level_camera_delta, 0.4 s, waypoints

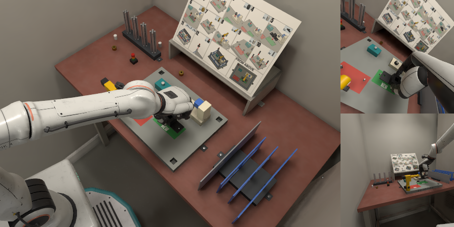R 3 856 522, 1 100 -1, 72 0 70, 15, tips 21 41 176, 22 91 178, 9 62 90, -14 60 80, -31 59 73. Base. Camera 956, 0 85 53, 100 0 0

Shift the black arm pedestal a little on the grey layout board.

R503512519502501499486t503530490i505471490m500501499r500500500l501499500 B500500500
